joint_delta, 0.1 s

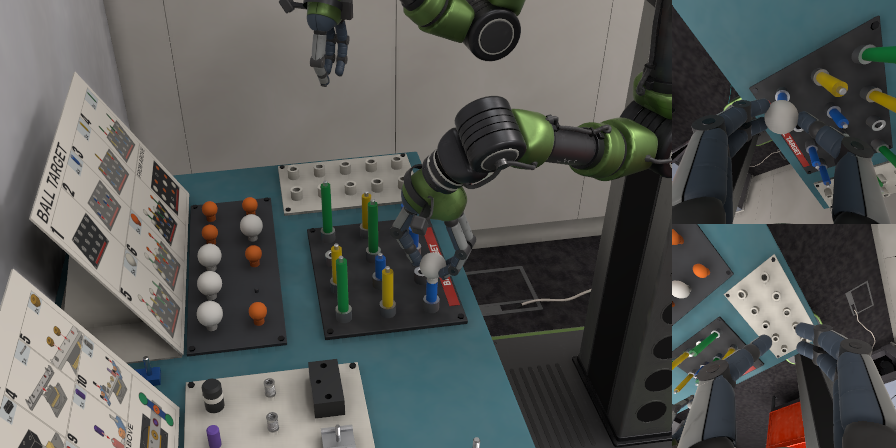R joints -7 11 122 34 -106 141, 498 -113 206, 0 0 -100, -45 -89 0, 26, tips 0 -22 146, 12 21 147, -12 21 147. L joints 23 -13 127 32 -89 131, 399 295 92, 0 0 -100, 84 -54 0, 29, tips 0 22 144, 12 -23 146, -12 -24 146. Torso joints 697. Base. Camera 616 1215 843, -7 -81 -59, -99 12 -4

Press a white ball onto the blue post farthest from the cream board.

R499502497499501500500t500500500i500500500m500500500 L500495482500517489485t500482494i500515495m500516495 B500500500
